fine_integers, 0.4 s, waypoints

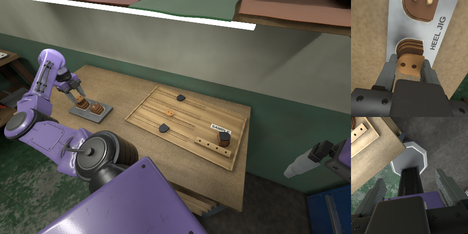R 326 -66 328, 0 0 -100, 0 -100 0, 94. L 62 812 79, 0 0 -100, -88 -47 0, 45. Base. Head 50 51. Camera 99 58 597, 41 48 -78, 77 -64 0
32591,-6596,32789,31413,0,0,9400,6206,81247,7894,-26899,16175,47,4485,0,0,0,8712,8881

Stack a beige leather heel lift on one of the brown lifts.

32679,-6678,32810,31411,-4,-2,9400,6206,81247,7294,-26904,16167,45,3486,5,-5,-10,8580,8783
